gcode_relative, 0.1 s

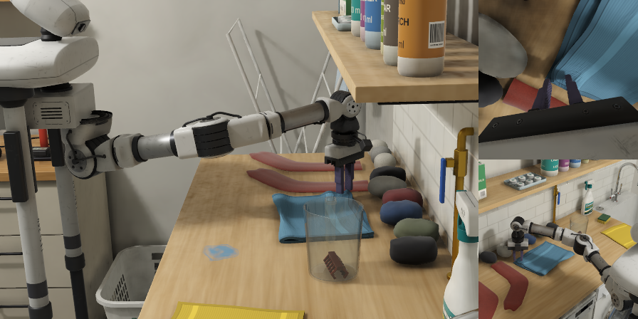R 902 43 35, 0 1 -100, -67 -74 0, 28. Camera 747 -1779 628, -6 96 -27, 100 6 -4

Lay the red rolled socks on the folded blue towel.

G91 G1 X-2.1 Y0.4 Z5.6
